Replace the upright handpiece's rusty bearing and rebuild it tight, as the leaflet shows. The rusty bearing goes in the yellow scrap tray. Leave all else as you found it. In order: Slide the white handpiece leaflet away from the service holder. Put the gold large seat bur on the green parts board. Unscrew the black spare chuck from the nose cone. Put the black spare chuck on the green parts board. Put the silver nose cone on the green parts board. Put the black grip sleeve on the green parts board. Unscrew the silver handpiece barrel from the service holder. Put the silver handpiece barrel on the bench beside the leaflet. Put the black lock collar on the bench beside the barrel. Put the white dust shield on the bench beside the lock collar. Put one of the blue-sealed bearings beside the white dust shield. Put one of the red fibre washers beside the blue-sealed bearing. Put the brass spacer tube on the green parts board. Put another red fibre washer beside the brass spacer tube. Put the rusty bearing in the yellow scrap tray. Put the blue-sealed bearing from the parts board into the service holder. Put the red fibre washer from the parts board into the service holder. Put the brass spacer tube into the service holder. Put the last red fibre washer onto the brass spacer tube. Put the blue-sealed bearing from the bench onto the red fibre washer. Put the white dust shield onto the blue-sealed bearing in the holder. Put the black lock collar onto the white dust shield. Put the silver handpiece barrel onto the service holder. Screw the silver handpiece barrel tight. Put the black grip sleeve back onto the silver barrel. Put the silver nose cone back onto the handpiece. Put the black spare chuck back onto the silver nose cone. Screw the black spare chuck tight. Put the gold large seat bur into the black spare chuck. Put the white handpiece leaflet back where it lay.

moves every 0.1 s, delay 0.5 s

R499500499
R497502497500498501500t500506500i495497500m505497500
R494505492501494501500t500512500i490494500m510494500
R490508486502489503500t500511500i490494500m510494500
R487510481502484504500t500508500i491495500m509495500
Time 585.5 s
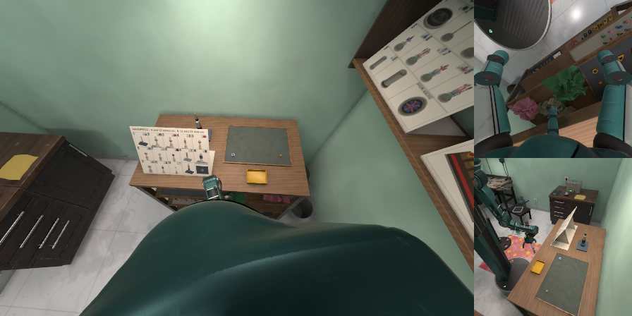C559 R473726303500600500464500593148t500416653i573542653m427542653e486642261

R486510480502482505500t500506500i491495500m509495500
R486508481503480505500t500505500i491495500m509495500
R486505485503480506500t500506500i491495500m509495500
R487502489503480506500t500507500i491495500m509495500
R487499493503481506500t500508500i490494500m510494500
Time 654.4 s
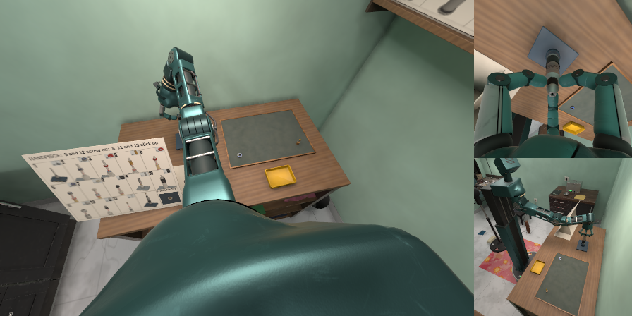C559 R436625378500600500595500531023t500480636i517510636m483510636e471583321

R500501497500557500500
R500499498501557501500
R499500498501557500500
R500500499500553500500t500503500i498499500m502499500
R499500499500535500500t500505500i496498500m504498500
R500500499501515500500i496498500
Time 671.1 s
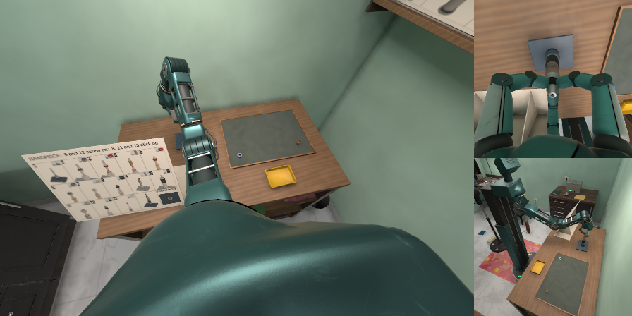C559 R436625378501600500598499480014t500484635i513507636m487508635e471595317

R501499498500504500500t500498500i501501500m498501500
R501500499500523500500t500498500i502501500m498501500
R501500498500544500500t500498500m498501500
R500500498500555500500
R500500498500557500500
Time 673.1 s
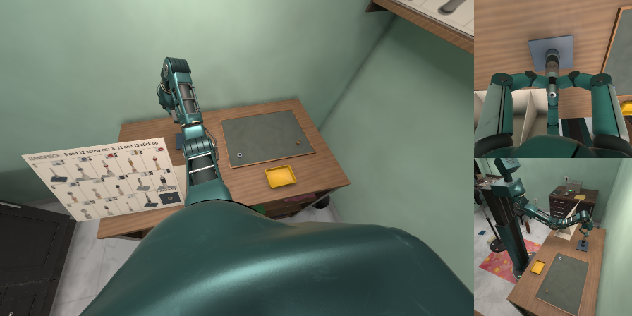C559 R436625378501600500598499481014t500484636i512507636m487508635e471595316

R501499498500505500500t500498500i501501500m498501500
R501500498500524500500t500498500i502501500m498501500
R501500498500544500500t500498500m498501500
R501500498501555500500
R500499498501557500500i502501500m499501500
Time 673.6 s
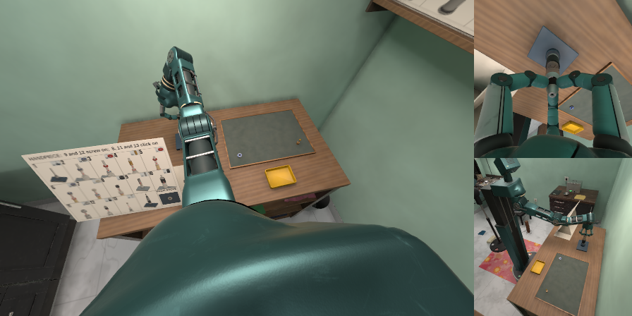C559 R436625378500600500595500532017t500482636i514508636m486508636e471583321

R499500498500557500500
R499500499500553500500t500503500i498499500m502499500
R499500499501535500500t500505500i496498500m504498500
R500500499501515500500
Rt500501500i496498500m500500501
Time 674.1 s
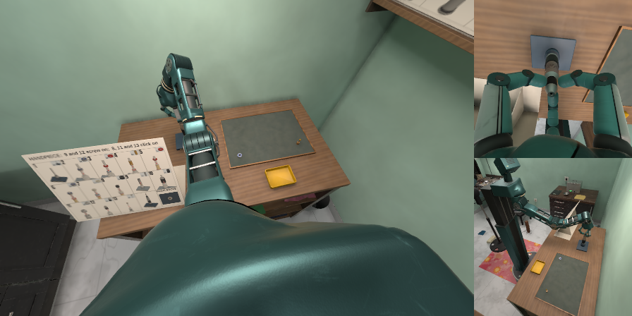C559 R436625378500600500593500462022t500480636i516509636m484509636e470598315

R501500498500497500500t500501499i497498498m503498498
R501500498500477499500t500506495i491495493m509495493
R501501498499456499500t500511493i487492489m514492489
R501500499500444500500t500509494i489494491m511494492
R501499499500441501500t500510494i488493491m512493491
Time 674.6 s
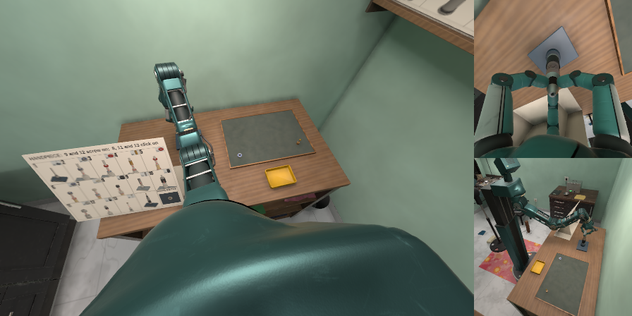C559 R436625378500600500561501421016t500483636i514508637m485508637e467602311

R501499499500441501500t500511493i487492490m514492490
R501499498499445501500t500509495i489494492m511493492
R500499498500465501500t500503499i496498498m504498498
Rt500499500i501500500m499500500
R501500498500499500500t500498500
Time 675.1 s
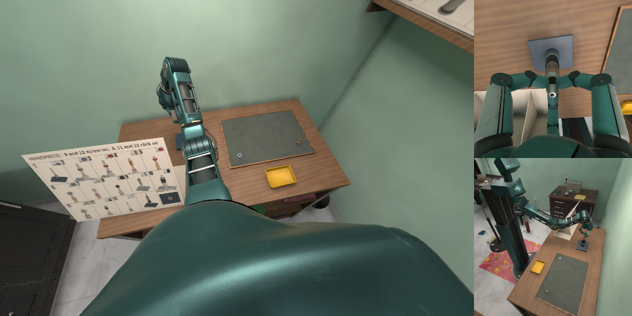C559 R436625378501600500598499481014t500484635i512507635m487508635e471595316

R501500498t500498500i501501500m498501500
Rt500498500i501501500m498501500
hold
R501500498500504500500i501501499
R501499498500522500500
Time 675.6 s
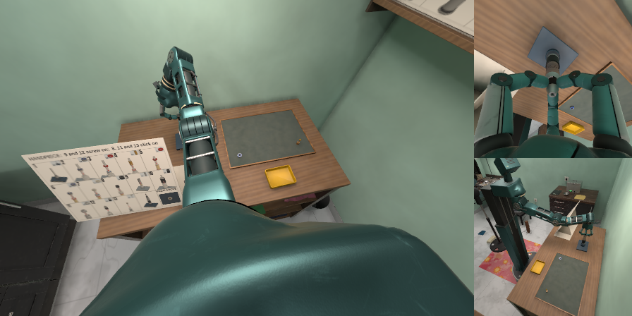C559 R436625378500600500595500531017t500482636i514508636m486508635e471583321

R501500499500543500500i502501500
R500500498500554500500m499501500
R499500498501557500500
R499500498501557500500
R500500498500554500500t500503501i499499501m502499501
R500499499500535500500t500505501i497498501m503498501
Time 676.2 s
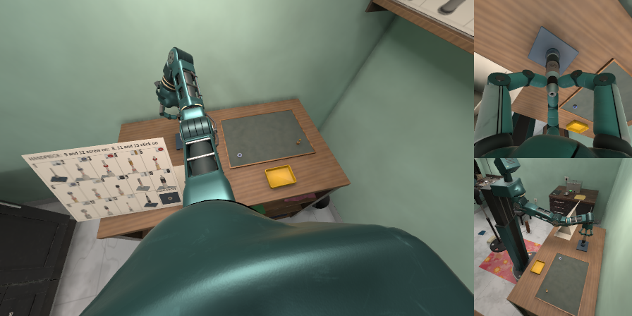C559 R436625378500600500599500511021t500480636i516509635m484509636e471591319

R500500499500515500500i496498501m504498501
Rt500499500i496498500m504498500
R501500498500497500500i498499500m500500499
R501500498500477499500t500505496i494497495m506496495
R501501499500456499500t500512493i489493491m512493491
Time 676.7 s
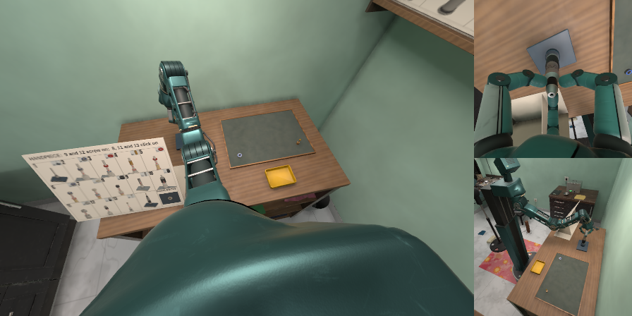C559 R436625378500600500566500425021t500482637i516509636m484509636e468602312

R500500499500444500500t500514491i486492488m514492489
R501499499500442501500t500513492i485491489m515491489
R501499499500441501500m514491489
R501499499500445501500t500510494i489493492m511493492
R500499498500465501500t500503498i496498497m504498497
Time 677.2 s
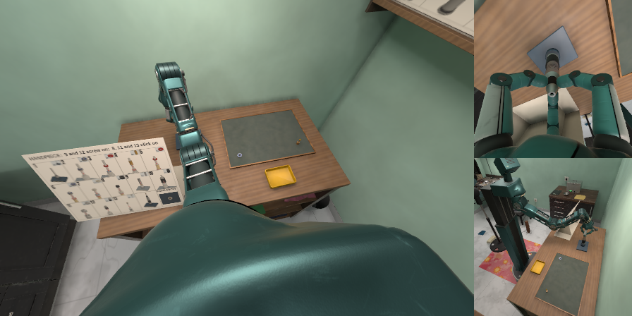C559 R436625378501600500576499435015t500483636i513507636m487508636e469600313

Rt500499500i501500500m499500500
Rt500498500
R501500498500505500500t500498500i501501500m498501500
R501500499500523499500t500498499i502501499
R501500499500544499500t500498499i502501499m498501499
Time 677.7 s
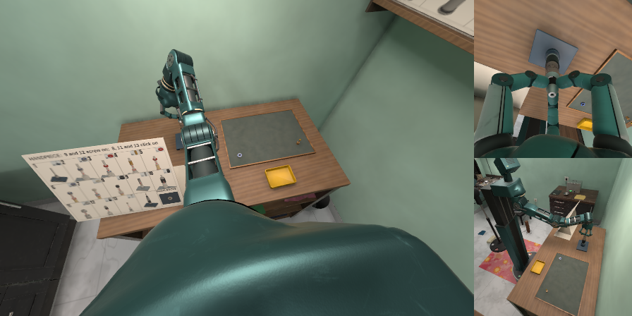C559 R436625378500600500596500528014t500484636i513507636m487507635e471584321

R500500498500555500500
R500500498500557501500t500499500
R499499498500557501500i501501501m498501501
R499499498501553500500t500503501i499499501m501500502
R499500498501535500500t500505501i497498501m503498502
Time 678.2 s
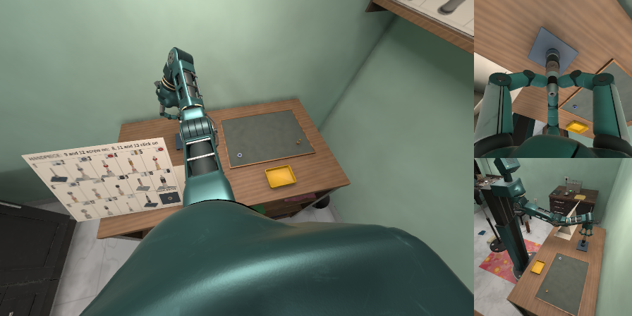C559 R436625378501600500599499512019t500481636i515509636m485509636e471591319

Rt500505500i496498500
R501500499500503499500t500502500i496497500m505497500
R501500499500497499500t500500499i499499499m501499499
R501500499500478500500t500505496i493496495m507496494
R501501499500456500500t500510493i488493490m513492489
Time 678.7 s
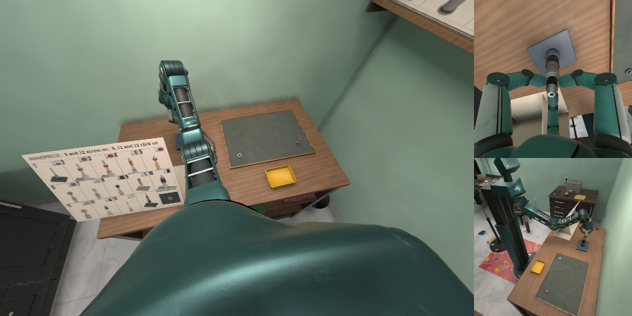C559 R436624378500600500566500425021t500481636i516509636m484509636e467602311

R501500499500444500500t500513492i484491487m516491487
R501499499500441500500
R501499499499441500500
R501499499499445501500t500509494i488493491m512493491
R501499498499465501500t500503498i496497497m504497497
